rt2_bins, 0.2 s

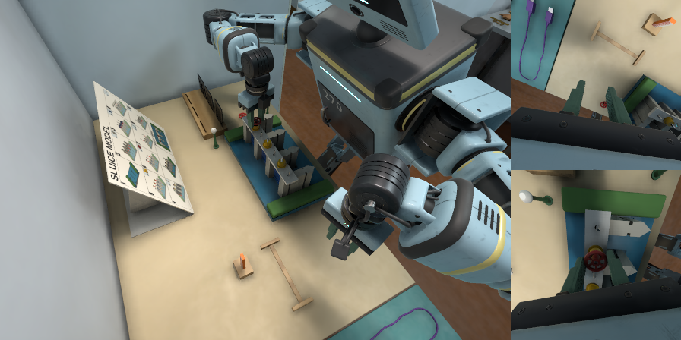R 321 -158 156, 0 -1 -100, -96 -28 0, 36. L 366 327 233, -1 0 -100, 26 -97 0, 36. Base. Camera 628 442 757, -28 -54 -79, -90 44 1

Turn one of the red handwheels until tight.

0 128 128 128 128 128 45 177 128 128 128 128 128 128 172 128 128 128
